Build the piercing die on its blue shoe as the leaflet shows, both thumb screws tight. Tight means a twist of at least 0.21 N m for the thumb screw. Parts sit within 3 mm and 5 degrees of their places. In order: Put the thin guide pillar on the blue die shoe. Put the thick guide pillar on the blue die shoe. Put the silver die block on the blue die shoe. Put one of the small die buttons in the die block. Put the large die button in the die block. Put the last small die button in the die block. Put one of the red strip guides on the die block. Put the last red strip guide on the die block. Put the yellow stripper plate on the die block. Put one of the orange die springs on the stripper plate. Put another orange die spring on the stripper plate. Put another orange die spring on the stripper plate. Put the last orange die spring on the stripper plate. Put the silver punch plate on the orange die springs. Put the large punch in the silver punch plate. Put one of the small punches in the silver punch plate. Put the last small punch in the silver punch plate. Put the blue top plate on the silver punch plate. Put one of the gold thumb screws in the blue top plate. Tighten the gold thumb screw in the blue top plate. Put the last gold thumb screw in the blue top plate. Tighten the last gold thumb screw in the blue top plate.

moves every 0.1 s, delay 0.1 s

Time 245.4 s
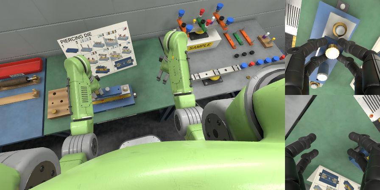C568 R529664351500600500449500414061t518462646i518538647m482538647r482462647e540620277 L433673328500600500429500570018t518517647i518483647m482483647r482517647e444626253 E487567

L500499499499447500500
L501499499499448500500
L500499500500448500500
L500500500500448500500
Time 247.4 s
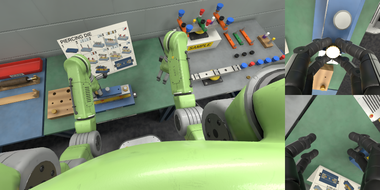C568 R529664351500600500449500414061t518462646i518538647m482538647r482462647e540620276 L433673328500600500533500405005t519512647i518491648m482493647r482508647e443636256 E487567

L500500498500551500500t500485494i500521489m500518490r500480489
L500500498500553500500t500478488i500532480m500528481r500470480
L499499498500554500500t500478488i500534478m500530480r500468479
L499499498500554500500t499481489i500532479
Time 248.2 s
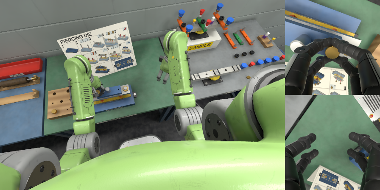C568 R529664351500600500449500414061t518462646i518538647m482538647r482462647e539620276 L433673328500600500406500467000t519504644i518494646m482495645r482505646e443631254 E487567

L499498499500554500500
L499498499500554500500
L499499499500553500500
L499499498501553500500
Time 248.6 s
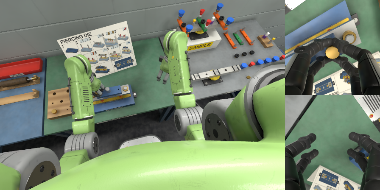C568 R529664351500600500449500414061t518462646i518538647m482538647r482462647e539620276 L433673328500600499410501544000t519504644i518494646m482495645r482505646e443628254 E487567

L499498498501554500500
L499499499501554500500
L498499499501553501500
L499498499500553501500
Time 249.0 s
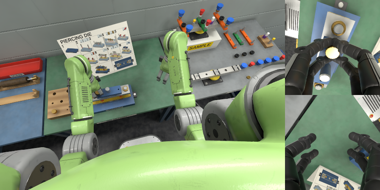C568 R529664351500600500449500414061t518462646i518538647m482538647r482462647e539620276 L433673328500600500469500595000t519504644i518494646m482495645r482505646e444626253 E487567

L499499499500553500500
L499499499500554500500
L499498499501554500500
L499499499501554500500
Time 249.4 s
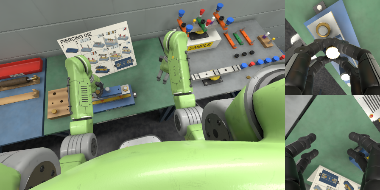C568 R529664351500600500449500414061t518462646i518538647m482538647r482462647e539620276 L433673328500600500546500589000t519504644i518494646m482496645r482505646e444622252 E487567

L499499499500553500500
L499499499500553500500t499486492i500529483m500525485r500472483
L499499500500554500500t499492495i500520488m500516490r500480488
L500499500501551500500t499504500i500504496m500500498r500497496
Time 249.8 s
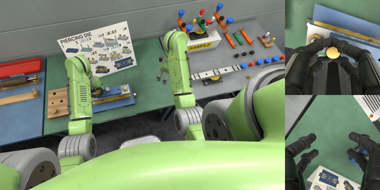C568 R529664351500600500449500414061t518462646i518538647m482538647r482462647e540620277 L433673328500600500595500530000t519503644i518493646m482496645r482507646e444619252 E487567

L501499499501532500500t499513503i500491500m500488502r500509500
L500499499500512500500t499513503i500490501m500487502r500509501
L500499499t499511502i500490501m500487502r500509501
Lt500505501i500495501m500493501
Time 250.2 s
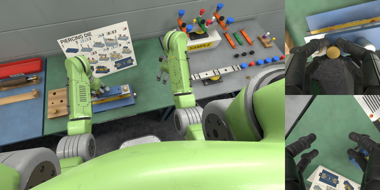C568 R529664351500600500449500414061t518462646i518538647m482538647r482462647e540620277 L433673328500600500600500501016t518517646i518484646m482485646r482516647e444618252 E487567

L500499499500496500500t500501500m500498500r500502500
L500499499500477500500t500499500
L500499499500457500500r500499500
L500500499500448500500
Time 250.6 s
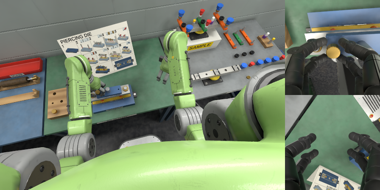C568 R529664351500600500449500414061t518462646i518538647m482538647r482462647e540620277 L433673328500600500594500533019t518517647i518482647m482483646r482518647e444619252 E487567

L500500499500446500500
L501499499500446500500
L501500499500446500500
L500500499500447500500
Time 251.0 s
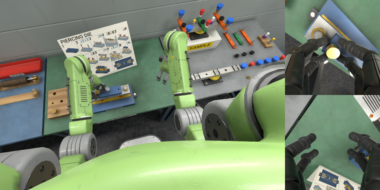C568 R529664351500600500449500414061t518462646i518538647m482538647r482462647e540620277 L433673328500600500542500591019t518517646i518482647m482483646r482516646e444623253 E487567

L500499499500446500500
L500499499500446500500
L500500499500446500500
L500500499500446500500
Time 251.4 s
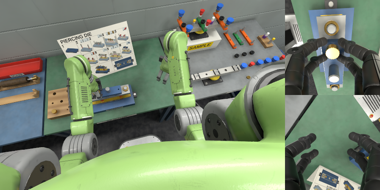C568 R529664351500600500449500414061t518462646i518538647m482538647r482462647e540620277 L433673328500600500464500593019t518517646i518482647m482483646r482517646e444626253 E487567

L500499499500446500500
L501499499500446500500
L500500499499446500500
L500500499499446500500
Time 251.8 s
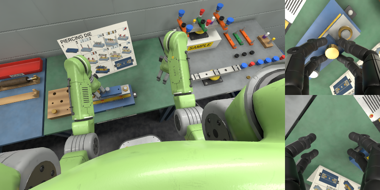C568 R529664351500600500449500414061t518462646i518538647m482538647r482462647e540620277 L433673328500600500408500539019t518517646i518482647m482483646r482517646e444629254 E487567

L500499499500446500500
L501499500500446500500
L501500500500446500500m500499501
L500500499500447500500
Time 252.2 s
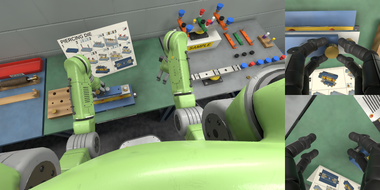C568 R529664351500600500449500414061t518462646i518538647m482538647r482462647e540620277 L433673328500600500408500461019t518517646i518482647m482483646r482517646e443632255 E487567

L500499499500446500500
L500499499500446500500i500499500
L501500499500446500500
L501500499500446500500
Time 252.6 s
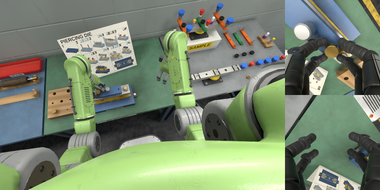C568 R529664351500600500449500414061t518462646i518538647m482538647r482462647e540620277 L433673328500600500464500407018t518517646i518483647m482483647r482517646e443635256 E487567

L500499499500450500500t500503500i500497500m500498500r500503500
L497499499500469500500t500508500i500492500m500492500r500508500
L494498498500489500500r500508500
L493498497500498500500
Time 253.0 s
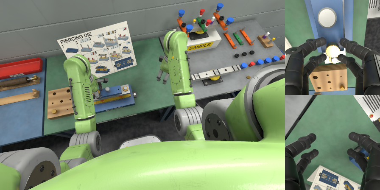C568 R529664351500600500449500414061t518462646i518538647m482538647r482462647e540620276 L432673328500600500511500401030t518524647i518477647m482477647r482523646e443636256 E487567

L493498498
L493499498
L493499499
L496499499
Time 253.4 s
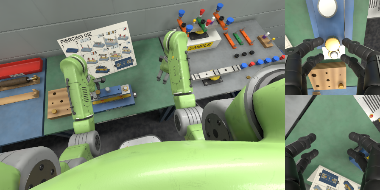C568 R529664351500600500449500414061t518462646i518538647m482538647r482462647e540620277 L429673328500600500512500401034t518525647i518475647m482475647r482525647e442636256 E487567

hold
hold
Lt500497500i500503500m500504500r500497500
Lt500492500i500509500m500509500r500492500
Lt500488500i500512500m500513500r500488500
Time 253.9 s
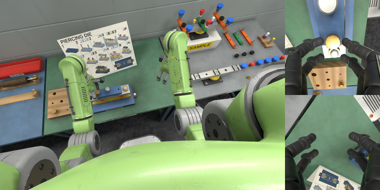C568 R529664351500600500449500414061t518462646i518538647m482538647r482462647e540620277 L428673328500600500511500401027t518522647i518478647m482478647r482522647e442636256 E487567

Lt500492500i500508500m500508500r500491500
Lt500493497i500512495m500510495r500491496
Lt500484492i500525488m500519489r500482490
Lt500478488i500534481m500526484r500475485
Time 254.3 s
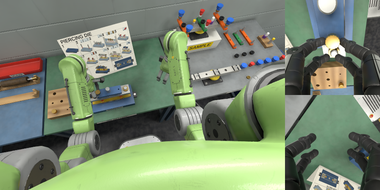C568 R529664351500600500449500414061t518462646i518538647m482538647r482462647e540620277 L428673328500600500511500401022t518519647i518481647m482493642r482508643e442636257 E487567

Li500533482m500519489r500481489
Lt500475489i500535482m500519490r500480490
Lt500475489m500519490
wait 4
L500498499500501500500
L500498500500506500500
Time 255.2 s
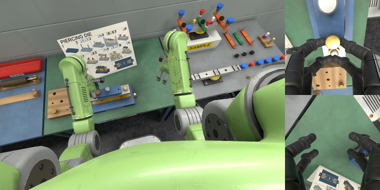C568 R529664351500600500449500414061t518462646i518538647m482538647r482462647e540620276 L428673327500600500511500401021t519518646i518481647m482495642r482506642e442636256 E487567

L500499501500511500500
L500499501500513500500
L501499501500512499500
L501499500500508499500
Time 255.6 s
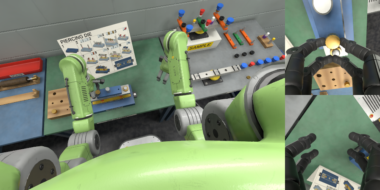C568 R529664351500600500449500414061t518462646i518538647m482538647r482462647e540620276 L428673328500600500496500400021t519518646i518481647m482495642r482506642e442635257 E487567

hold
hold
L502499500501509500500
L502499501501516500500
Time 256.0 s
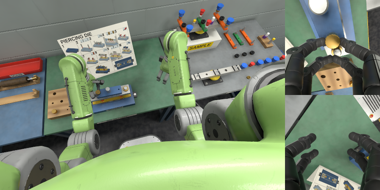C568 R529664351500600500449500414061t518462646i518538647m482538647r482462647e540620276 L428673328500600500491500400021t519518646i518481647m482495642r482506642e442635257 E487567

L502499501500512500500
hold
L502499499500502500500
hold
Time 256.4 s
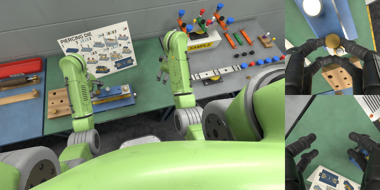C568 R529664351500600500449500414061t518462646i518538647m482538647r482462647e540620276 L428673329500600500478500402021t520518646i518481647m482495642r482506642e442635257 E487567

L502499499500502500500
L503499500500509499500
L503499501500516499500
L503499501500520500500i501535482
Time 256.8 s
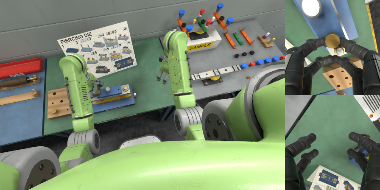C568 R529664351500600500449500414061t518462646i518538647m482538647r482462647e540620276 L428673330500600500470500405021t520518646i518481647m482495642r482506642e442634258 E487567

L504499501500521500500i501535482
L505499500500521500500i502535482
L504499500500520500500t499482492i501528487m500515492r500485492
L504499499500513499500t499494498i500510497m500505498r500495498
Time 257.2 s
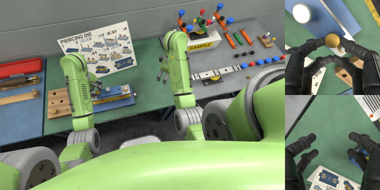C568 R529664351500600500449500414061t518462646i518538647m482538647r482462647e540620276 L429673331499600500444500417020t519518646i518482647m482495642r482506642e443634258 E487567

Lt500501500i500499500m500499500r500501500
Lt501502500i500498500m500499500r500501500
L502499497500501500500t501502500i500498500m500499500r500501500
Lt500502500i500498500m500498500r500502500
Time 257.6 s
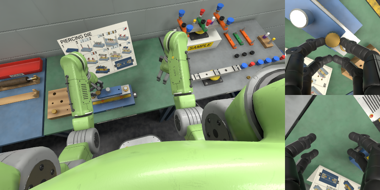C568 R529664351500600500449500414061t518462646i518538647m482538647r482462647e540620276 L429672331500600500438500422025t520520646i518479647m482493642r482508643e442633258 E487567

Lt500505500i500495500m500492501r500508501
Lt499505500i500495499m500487502r500513502
Lt499503500i500497499m500486503r500513503
L500500499t499500500i500500499m500490503
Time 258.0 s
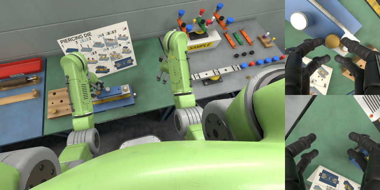C568 R529664351500600500449500414061t518462646i518538647m482538647r482462647e540620276 L429672331500600500437500422035t519525647i518474647m482484644r482517644e442633258 E487567

Li500501500m500494502r500505502e500495501
Lm500497501r500503501
hold
Lm500499500
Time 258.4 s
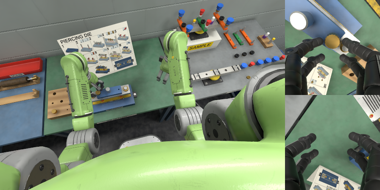C568 R529664351500600500449500414061t518462646i518538647m482538647r482462647e540620276 L429672331500600500438500422034t519525647i518475646m482476646r482524647e442633258 E487567

Lm500499500r500501500
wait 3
L500497499
L500489499
L499480498t500497500i500502500m500502500r500497500
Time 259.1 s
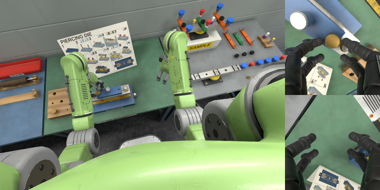C568 R529664351500600500449500414061t518462646i518538647m482538647r482462647e540620276 L429672331500600500438500422034t519525647i518475646m482475646r482525647e442632259 E487567

L495475497t500495500i500505500m500504500r500495500
L490474496t500495500m500504500r500495500
L481482492t500496500i500505500m500504500r500496500
L472492489499499500500t500497499i500504499m500504499r500496499
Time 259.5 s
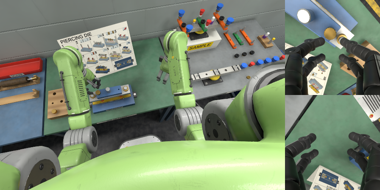C568 R529664351500600500449500414061t518462646i518538647m482538647r482462647e540620276 L426661330500600501438501422025t519520647i518479646m482479646r482520647e441626259 E487567

L464503486t500492497i500512496m500512496r500488496
L458512484t500499500i500501500m500501500r500499500
L455517483500499500500t500496499i500506498m500505498r500494498
L454520483t500504502i500495502m500496502r500505502
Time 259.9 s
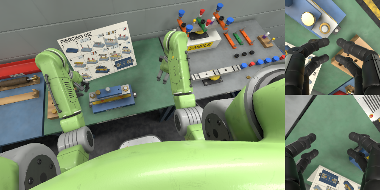C568 R529664351500600500449500414061t518462646i518538647m482538647r482462647e540620277 L410664324501600500438500421013t519515645i518486645m482485645r482514645e437628257 E487567

L455521483500499501500
L456520483
L456520484
L456520483500499501500
